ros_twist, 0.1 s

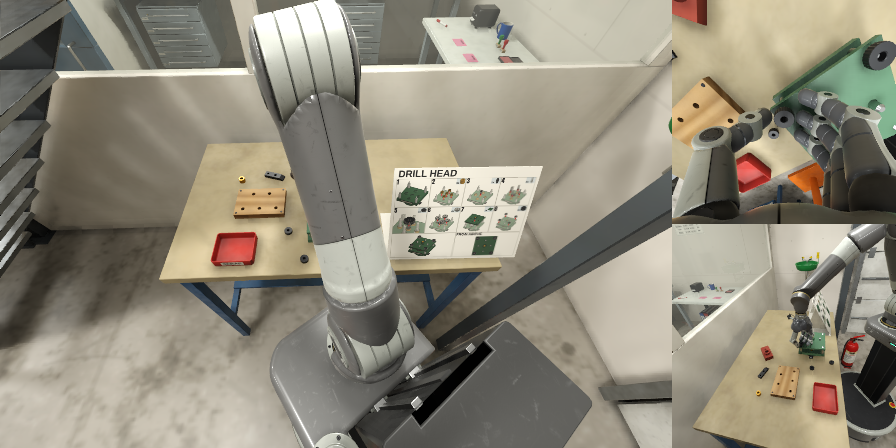R 528 -171 125, 0 0 -100, -96 -29 0, 31, tips 0 -28 176, 30 26 178, 0 26 179, -30 26 178. Base. Head -36 55. Camera -1 115 794, 46 -34 -82, -59 -81 0

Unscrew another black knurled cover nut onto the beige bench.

twist: {linear: {x: -0.001, y: -0.004, z: -0.001}, angular: {x: 0.00, y: 0.00, z: -2.09}}
gripper: {position: 0.024}
thumb: {thumb_x: 0.000, thumb_y: 0.021, thumb_z: 0.005}
index: {index_x: 0.000, index_y: -0.027, index_z: 0.000}
middle: {middle_x: 0.000, middle_y: -0.029, middle_z: 0.000}
ring: {ring_x: 0.000, ring_y: -0.026, ring_z: 0.000}
cmd_vel: {linear: {x: 0.000, y: 0.000}, angular: {z: 0.00}}
head: {pan: 0.00, tilt: 0.00}
